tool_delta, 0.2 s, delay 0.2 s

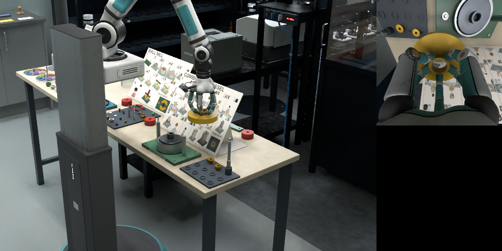R 67 795 2012, 1 100 0, 25 0 97, 38, tips 0 -27 146, 26 -8 146, 16 22 146, -15 22 146, -25 -8 146. Base. Camera 1855, 0 40 92, 100 -1 0

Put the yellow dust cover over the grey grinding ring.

R502501507500501500485t500530482i460510471m476466471r523466471l538513471
